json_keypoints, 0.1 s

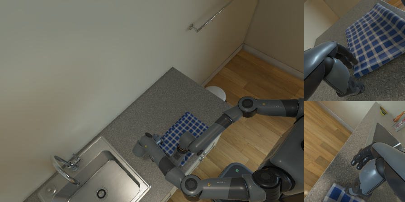R 453 335 981, 0 -1 -100, -1 100 -1, 46, tips 17 16 124, 26 78 125, 6 79 124, -15 78 121. L 622 338 982, 0 0 -100, -13 99 -1, 47, tips 17 -15 123, 26 -78 124, 6 -78 125, -15 -78 121. Camera 250 567 2276, 42 -30 -86, -71 -70 -11
{"right": {"points": [453.9, 335.9, 1101.3, 453.6, 301.7, 981.6, 453.3, 368.0, 981.0], "thumb": [17.1, 15.5, 123.6], "index": [26.4, 78.2, 124.6], "middle": [5.6, 78.5, 124.5], "ring": [-15.3, 77.7, 120.8]}, "left": {"points": [622.1, 338.1, 1102.3, 618.1, 370.6, 982.1, 626.7, 304.5, 982.5], "thumb": [16.7, -14.9, 123.3], "index": [26.4, -78.1, 124.4], "middle": [5.6, -78.2, 125.1], "ring": [-15.4, -78.3, 120.7]}}

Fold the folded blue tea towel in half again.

{"right": {"points": [454.8, 291.6, 1130.0, 454.0, 262.0, 1009.1, 457.1, 328.0, 1011.0], "thumb": [17.0, 15.3, 123.5], "index": [26.5, 78.9, 124.7], "middle": [5.6, 78.9, 124.3], "ring": [-15.8, 77.7, 120.7]}, "left": {"points": [607.3, 341.2, 1134.0, 599.2, 372.6, 1013.9, 616.2, 308.7, 1014.2], "thumb": [17.4, -15.0, 123.3], "index": [26.3, -78.0, 124.4], "middle": [5.6, -78.3, 125.0], "ring": [-15.1, -78.4, 120.6]}}
